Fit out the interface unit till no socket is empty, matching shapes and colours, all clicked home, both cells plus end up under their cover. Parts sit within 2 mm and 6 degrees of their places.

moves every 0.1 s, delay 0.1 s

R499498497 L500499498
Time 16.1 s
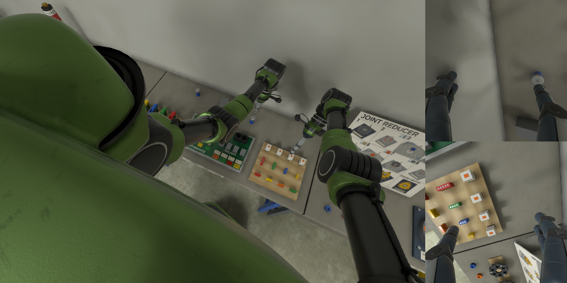C564 R605690344500600500564500577126t500425646i512574647m488574647e583606282 L570690402531588537444548433126t500575645i512426647m488426647e507628327 E540564

L503498494500501500500
L508497488499502501500
L515495479498505501500
L521494471498506502500
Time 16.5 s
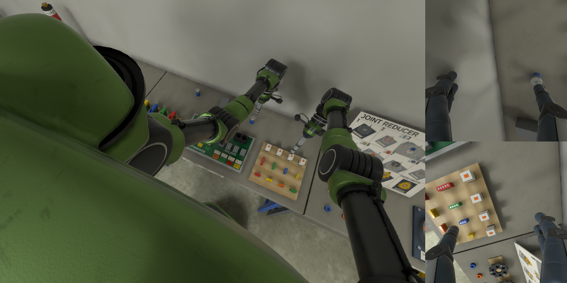C564 R605690344500600500564500577126t500425646i512574647m488574647e583606282 L572690400531588536443547433126t500575645i512426647m488426647e508628326 E540564

L525493465498508502500
L525493463498508503500
L522494466497507502500
L517495471497506502500
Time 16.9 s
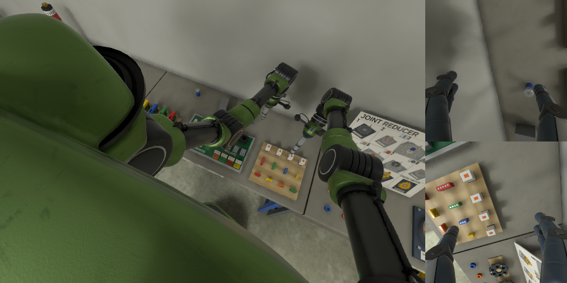C564 R605690344500600500564500577126t500425646i512574647m488574647e583606282 L579688390531590531436544437126t500575645i512426647m488426647e511628323 E540564

L511496480498504501500
L506497488
hold
hold
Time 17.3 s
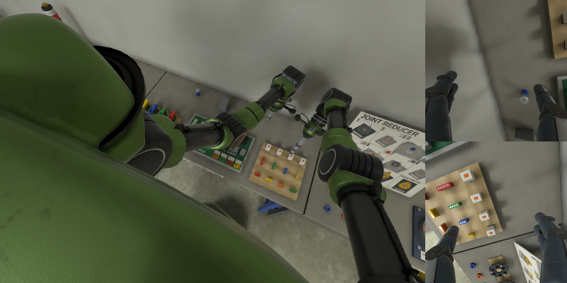C564 R605690344500600500564500577126t500425646i512574647m488574647e583606282 L583687384531591528433542439126t500575645i512426647m488426647e513628321 E540564

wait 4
L499498498
hold
hold
hold
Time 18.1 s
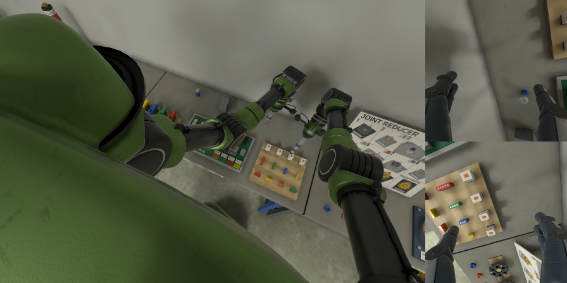C564 R605690344500600500564500577126t500425646i512574647m488574647e583606282 L583687384531591528433542439126t500575645i512426647m488426647e513628321 E540564

hold
B500502501
B500508502
B499516504
B498524506
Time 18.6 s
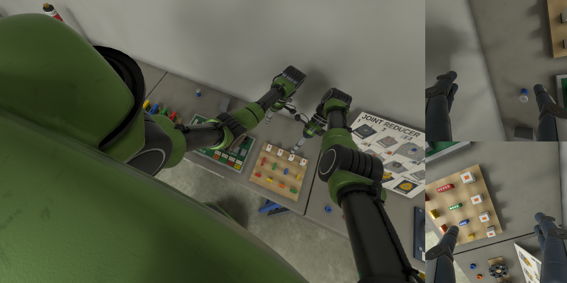C564 R604690345500600500564500577126t500425646i512574647m488574647e583606283 L583687384531591528432542439126t500575645i512426647m488426647e513628321 E540564

B498532509
B498539511
B497546513
B496552514
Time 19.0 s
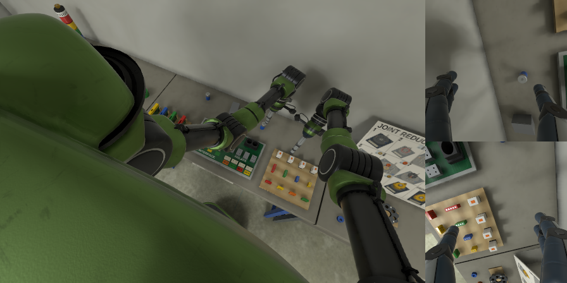C564 R604690345500600500564500577126t500425646i512574647m488574647e585606281 L583687384531591528433542439126t500575645i512426647m488426647e515628320 E540564

B496557515
B496561516
B496564518
B495567519
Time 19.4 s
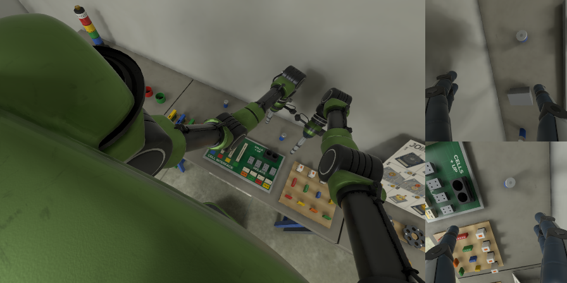C564 R604690344500600500564500577126t500425646i512574647m488574647e586606280 L583687384531591528433542439126t500575645i512426647m488426647e516628319 E540564

B495569519
B495570519
B496570519
B495569519
